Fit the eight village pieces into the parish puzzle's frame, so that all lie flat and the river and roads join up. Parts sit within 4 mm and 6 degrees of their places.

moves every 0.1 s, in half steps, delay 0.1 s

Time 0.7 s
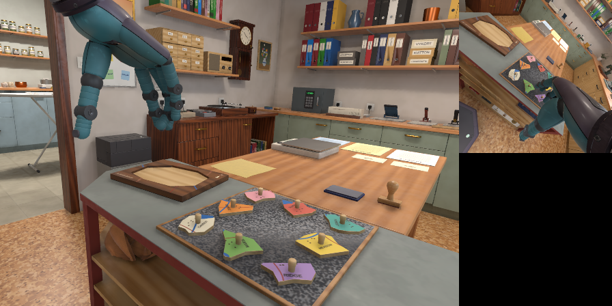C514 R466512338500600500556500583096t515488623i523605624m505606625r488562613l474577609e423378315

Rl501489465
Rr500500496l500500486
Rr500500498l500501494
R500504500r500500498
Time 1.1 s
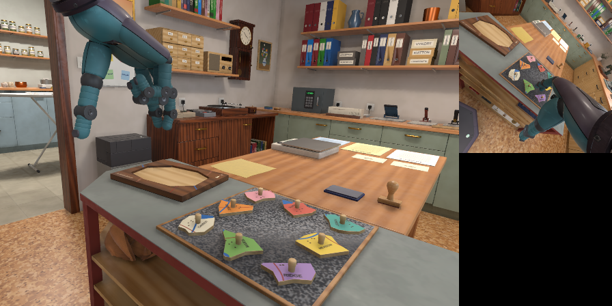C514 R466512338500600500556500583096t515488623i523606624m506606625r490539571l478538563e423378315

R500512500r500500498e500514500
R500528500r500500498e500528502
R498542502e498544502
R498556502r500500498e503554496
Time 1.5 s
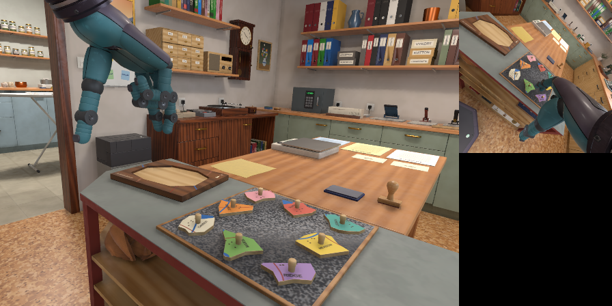C514 R466514338500600500556500583096t515488623i523606624m506606625r490539568l478539560e423380314

R498564502r500501499e508562489
R500562500r500501499e508560491
R500556500e505556497
R500552500e500552500
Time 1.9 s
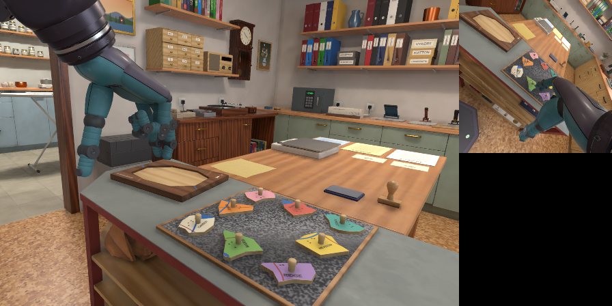C514 R466524338500600500556500583096t515488623i523606624m506606625r490540567l478539560e424390313

R498552500e500552500
R498552500e500552500
R498552500e500552500
R500550502e498550502
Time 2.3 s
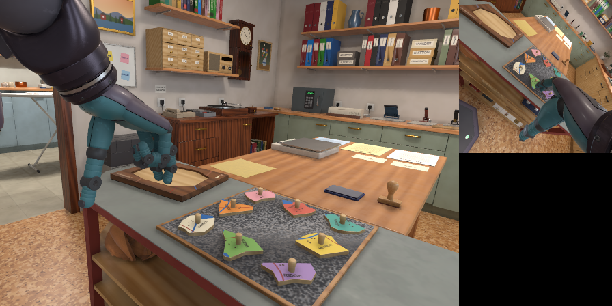C514 R466534338500600500556500583096t515488623i523606624m506606625r490540566l478539560e424401313

R500550502e497550504
R500552500e498552502
R498554500e500554500
R498548500e495550503
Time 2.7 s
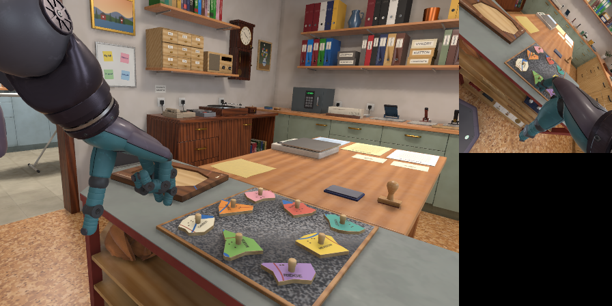C514 R466542338500600500556500583096t515488623i523606624m506606625r490540566l478539560e424408313

R500536500e489540512
R500520502
hold
hold
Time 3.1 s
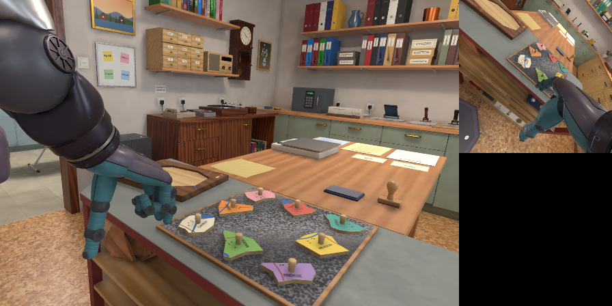C514 R466549338500600500556500583096t515488623i523606624m506606625r490540566l478539560e423415315

hold
R508502502t500502501i500497501m500499500
R517502505t500508502i500493502m500496500r500500498l501500498
R537502511t500504501i500495501m500495500r500500499l501500500
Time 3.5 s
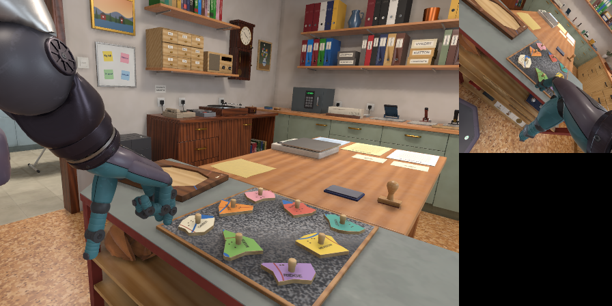C514 R467549338500600500556500583096t515489623i523604625m506606625r490540566l478539560e424416315

R554502517t500507500i501495500m500490500r500500501
R577504523i501497500m500495500r500500501
R594506529t500510500i500491500m500491500
R609506536t500505501i500498500m500497500l500500499e559530513
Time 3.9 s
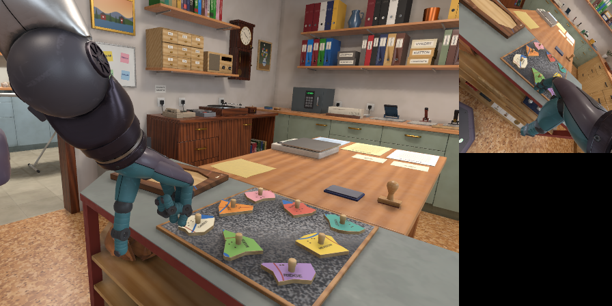C514 R475550341500600500556500583086t515497624i524597626m506597625r490540566l479539560e428417316

R617508537t500513501i499494500m500492500r500500497l500500498
R619508539t500510500i500493500m500491500r500500499l500500499
R619510537i500490499m500488500r500500501l500500501
R621514538t500508499i500490499m500488500l500500501
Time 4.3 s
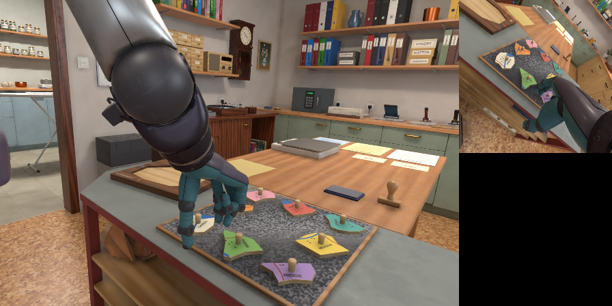C514 R497551347499600500555500583062t515510625i523588626m506587625r490540565l479539559e442424321

R619520535t500509500i500489500m500488500r500500501e570552530
R614526532t500501500i500498501m500499500
R604530530t500508499i500495500m500496499r500500498l500500499
R586536527t500502500i500495500m500497500r500501500l501500500
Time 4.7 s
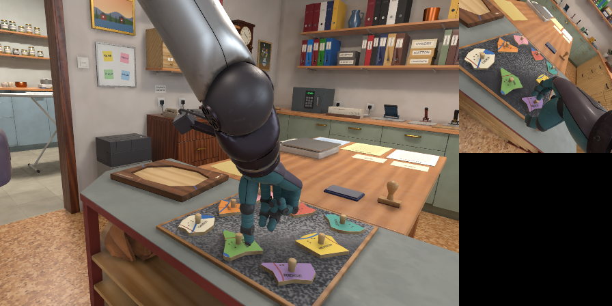C514 R517555353499600500555500583046t515516625i523579626m506577625r490540566l479539560e454434327

R565540521t500504500r500501500
R540538514t500506499i500496499m500497499
R519530508t501517496i499492498m500492497r500500497l500500498
R507516503t500503500i500497500m500498500r500499500l499500500
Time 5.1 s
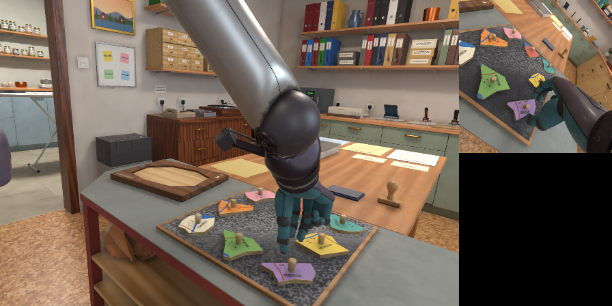C514 R527561357499600500555501583036t515522624i523573625m506573625r490541566l479539560e460441330

Rt500495501i501502501m500502501l500500501
Rt499490502i501504501r500500502l500500501
hold
hold
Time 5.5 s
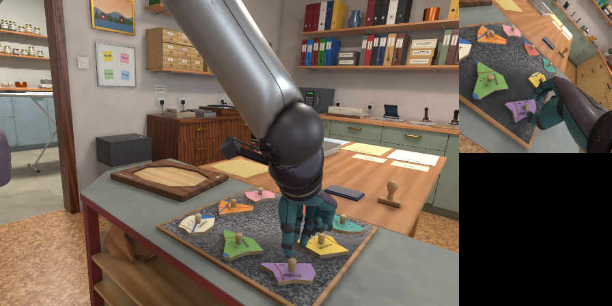C514 R529563357500600500556500583035t515522624i524572625m506572625r490540566l479539560e462443330

hold
hold
R496498499
R494496499
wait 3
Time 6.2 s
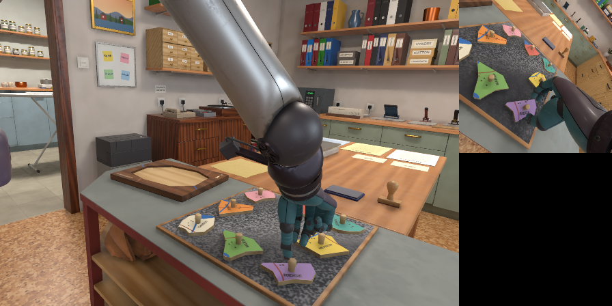C514 R528563357500600500556500583036t515521624i524572625m506572625r490540566l478539560e461442329

R498502500
R498506502t500502500
R500512502t500506500i500498500m500498500r500500499
R502518502t500503500i500497500m500497500e508516489
R502524502t500506499i499497500
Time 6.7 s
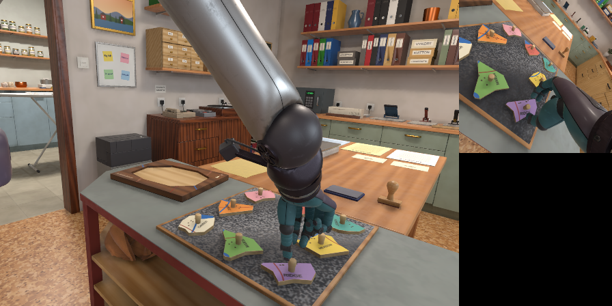C514 R528564357500600500556500583034t515523624i524572625m506572625r490540566l478539560e462443329

R502528502t500501500i500497500m500497500
R502528502t500504500m500499500
R500524502t500499500m500498500r500500501
R498518502t500503500i500498500r499500500
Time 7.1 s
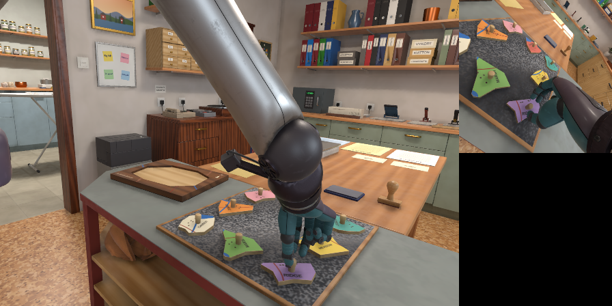C514 R529569358500600500556500583026t515527624i524568625m506568625r490540566l478539559e464447328

R498512500t500498500i500499500r500500501
R498506500
R498502500i500501500
hold
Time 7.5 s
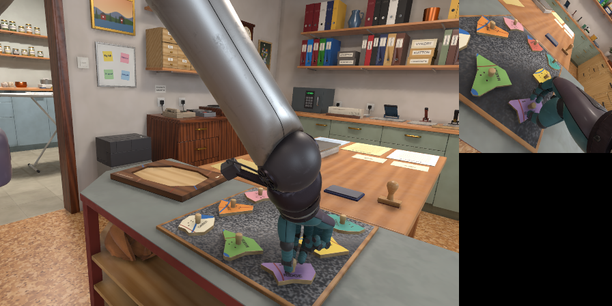C514 R529572358500600500556500583025t515527624i524567625m506567625r490540566l478539559e465449327

hold
Rt500504500i500495500m500496500
Ri500495500
Rt500504500i500495500m500496500
Rt500504500i500495500m500496500
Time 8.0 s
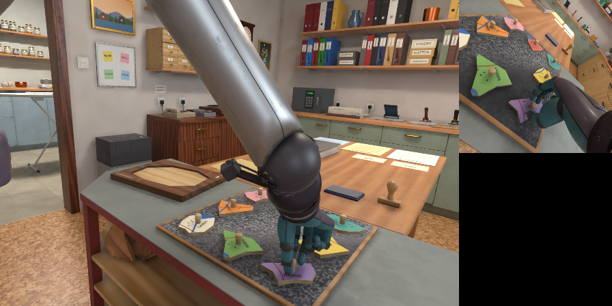C514 R529572358500600500556500583020t515529624i524564625m506564625r490540567l478539559e465449327

Ri500495500m500496500
Rt500503500i500495500m500496500
Rt500503500i500495500m500496500
Rt500504500i500494500m500496500
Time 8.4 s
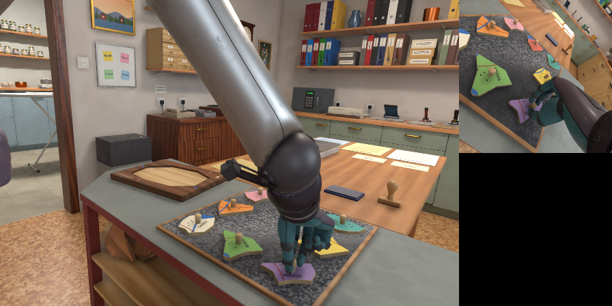C514 R529572358500600500556500583011t515533624i524558626m506560625r490540567l478539559e465449327

Rt500499500i500499499m500496500
Ri499500499m500496500
Rt500504499i499496499m500500499r500500499
Rt501511497i499494499m500499499r500500497l500500498
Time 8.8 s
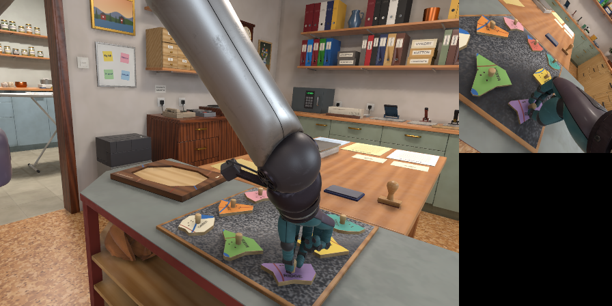C514 R529572358500600500556500583009t515532625i524556625m506555625r490540567l478539559e465449327

Rt501512497i499493499l501500497
Rm500497499r500500497
R498496500i498493497r500500497l501501497
R498490500m500496498r500500497
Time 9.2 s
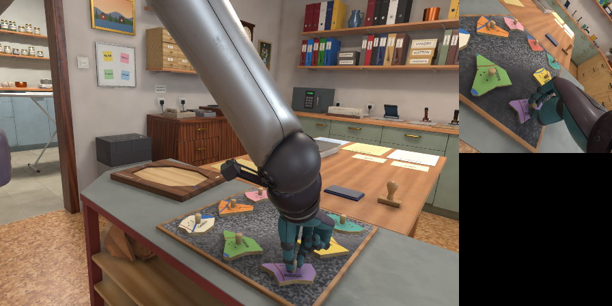C514 R529572358500600500556500583006t515535624i524555626m506556625r490540563l479539557e465449327

R497480504r500500497l500500498
R491464513t502510497r500500497l500500498
R484452528l500500498
R472446552500504500500r500501497l500501498
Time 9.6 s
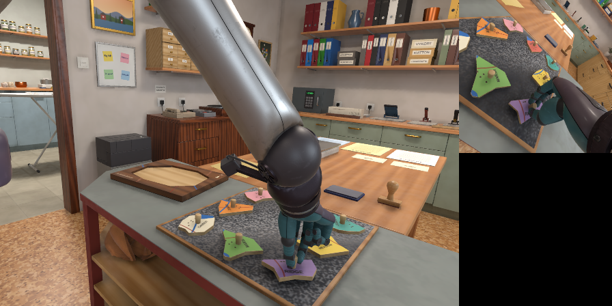C514 R529568359500600500556500583006t515535624i524554626m506556625r490540559l479540554e463445329

R459448576500506500500l500501498e468448528
R447456594500510500500
R442464599500512500500r499501499l500501499
R439470606500514500500t502511496i498492497
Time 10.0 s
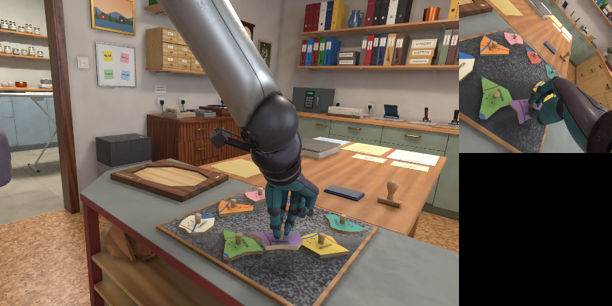C514 R523561370500600500558500581006t515535624i524555626m506556625r491541557l478541552e459438333

R437476612500514500500t503513496m500496498r499501499e479472522
R437480614500514500500r500502499
R437484612500514500500
R437488612500514500500t502512497i498491497
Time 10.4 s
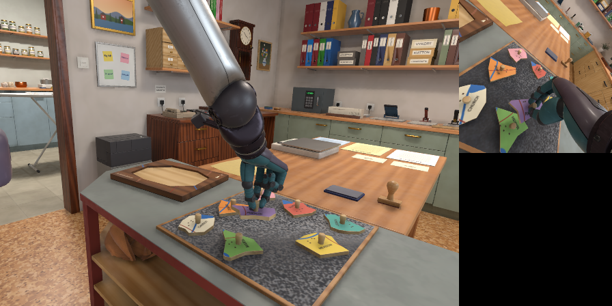C514 R513557388500600500565500576005t515535624i524555626m506556625r490542556l478542551e455433337

R437490612500514500500e529538467
R440490611502514500500
R442490611502514500500
R439494612502514500500
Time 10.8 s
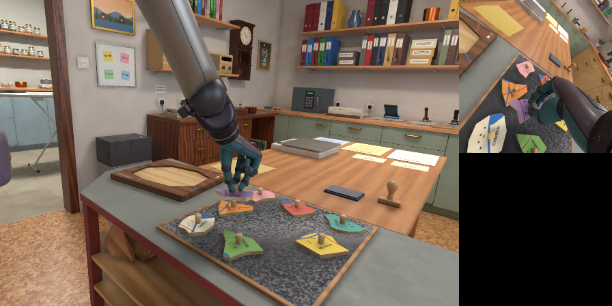C514 R502555410499600500572500570005t515535624i525554626m506556625r490543556l478542551e460439334

R437496612500514500500
R438496610500514498500
R438496608500514498500
R438496608500514498500
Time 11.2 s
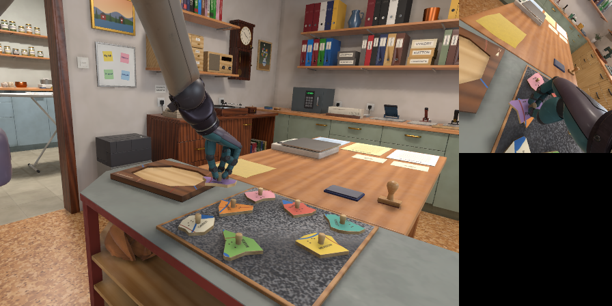C514 R493554427499600500577500564005t515536624i525554626m506556625r490543556l478542551e463442343

R438500610500514500500
R437500612500514500500
R437502614500514500500
R437500614500514500500e488536606
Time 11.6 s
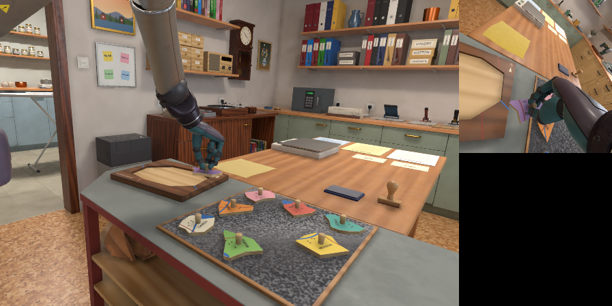C514 R481555448500600500582500557005t515536624i525554626m506556625r490543556l478542551e463447364

R437502612500514500500
R438506610500514500500
R438510610500514500500e473546607
R440512611500514498500
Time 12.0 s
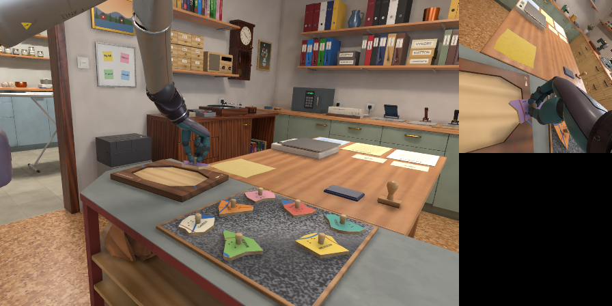C514 R471555468499600500587501550004t515536624i525554626m506556625r490543556l478542551e459454382

R442516609500512498500
R446518601500510498500e457558596
R451522592500508500500
R458526579
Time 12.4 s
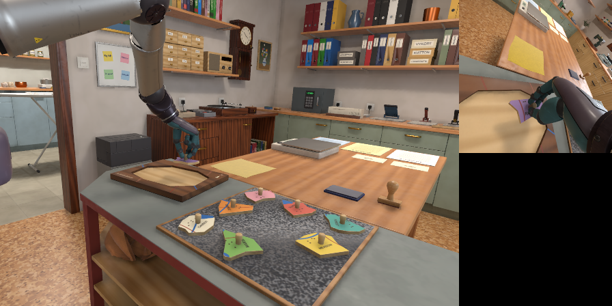C514 R462558484500600500590500544004t515536624i525554626m506556625r490543556l478542551e454461395

R465530565
R475534546
R484536530
R491530513t503511496i497491496
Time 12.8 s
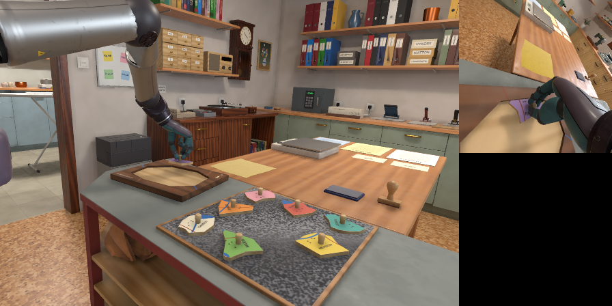C514 R456563497500600499591501542004t515536624i525554626m506556625r490543556l478542551e448469406

R497522504
hold
hold
hold
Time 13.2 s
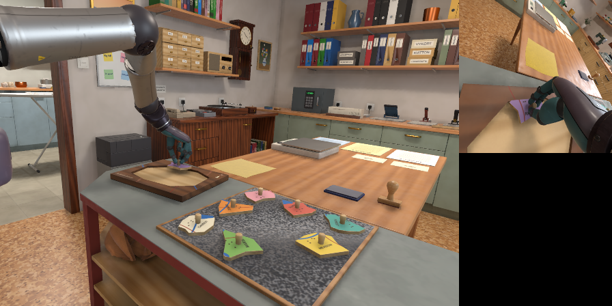C514 R455568499500600500591501542004t515535624i524554625m506556624r490543556l478542551e446473408

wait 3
R503498496
hold
hold
R501498496
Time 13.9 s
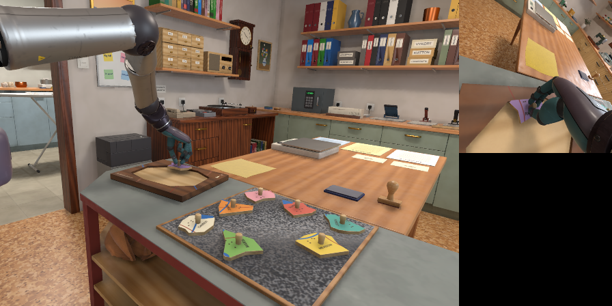C514 R455568498500600500591500542004t515535624i524554625m506556624r490543556l478542551e446473408

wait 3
R498498498502500500500
hold
R498498500502498498500
R498500500504496499500
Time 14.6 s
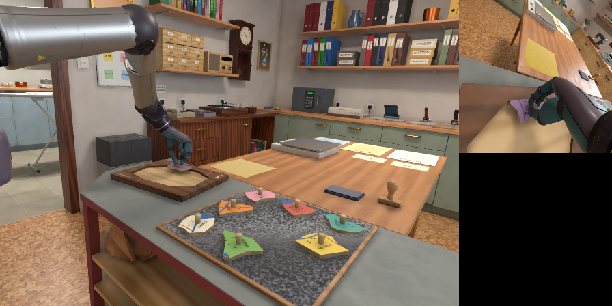C514 R455568498500600500591500542004t515535624i524554625m506556624r490543556l478542551e447472408

R496502499504494499500i497490496m500497499
R496504497506494499500
R496506497e507508495
R498506498
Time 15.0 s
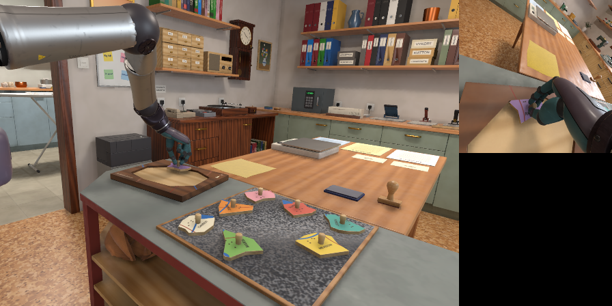C514 R454569499501600503589498545005t515535624i524554625m506556625r490543556l478542551e447472407

R500506498
hold
hold
hold
